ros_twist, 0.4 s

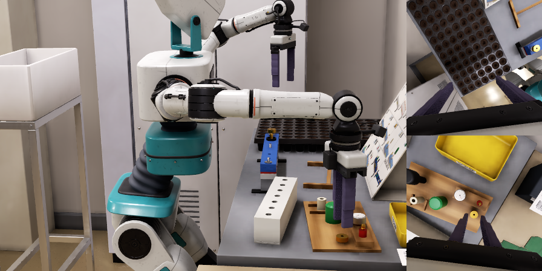R 464 -550 66, 0 1 -100, 24 -97 -1, 37. L 382 381 218, 0 0 -100, -43 -90 0, 128. Base. Camera 252 -1898 615, -7 96 -25, 100 7 -3

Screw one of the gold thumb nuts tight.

right_twist: {linear: {x: -0.001, y: 0.002, z: -0.094}, angular: {x: 0.00, y: 0.00, z: 0.00}}
right_gripper: {position: 0.037}
left_twist: {linear: {x: 0.000, y: 0.000, z: 0.000}, angular: {x: 0.00, y: 0.00, z: 0.00}}
left_gripper: {position: 0.128}
cmd_vel: {linear: {x: 0.000, y: 0.000}, angular: {z: 0.000}}
